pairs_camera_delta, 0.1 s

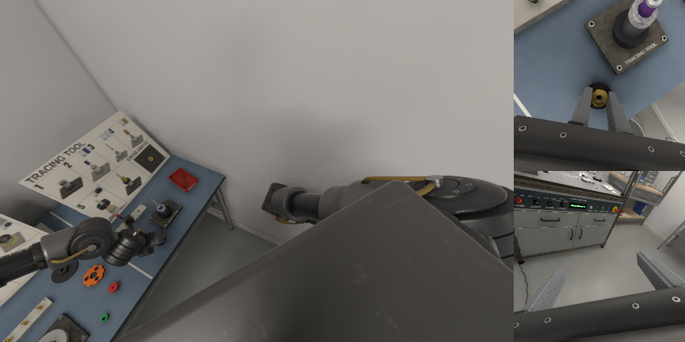R 402 447 485, 39 89 -21, -67 12 -73, 110. L -392 264 670, -13 26 96, 94 -27 20, 23. Camera 733, 0 -59 -81

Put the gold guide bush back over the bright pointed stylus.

R: rotation rx=+0.0 ry=+0.1 rz=+0.1 | L: position x=+0 y=-3 z=-4 rotation rx=+0.0 ry=+0.1 rz=-0.1 grip=-22
